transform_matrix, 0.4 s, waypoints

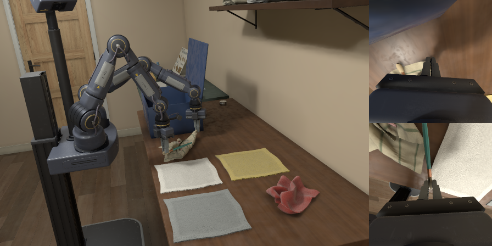R 399 -213 80, 0 0 -100, 39 -92 0, 9. L 622 69 47, 0 -1 -100, 92 -40 1, 2. Base. Camera 247 -1635 711, 17 93 -33, 98 -20 -8
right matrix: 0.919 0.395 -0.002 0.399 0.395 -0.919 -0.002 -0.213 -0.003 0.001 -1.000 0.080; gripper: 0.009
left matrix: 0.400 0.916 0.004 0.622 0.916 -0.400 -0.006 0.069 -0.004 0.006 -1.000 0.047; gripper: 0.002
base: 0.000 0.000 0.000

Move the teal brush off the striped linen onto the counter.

right matrix: 0.999 0.054 0.005 0.417 0.054 -0.999 -0.007 -0.251 0.004 0.007 -1.000 0.075; gripper: 0.007
left matrix: 0.400 0.916 0.004 0.623 0.916 -0.400 -0.006 0.069 -0.004 0.006 -1.000 0.047; gripper: 0.003
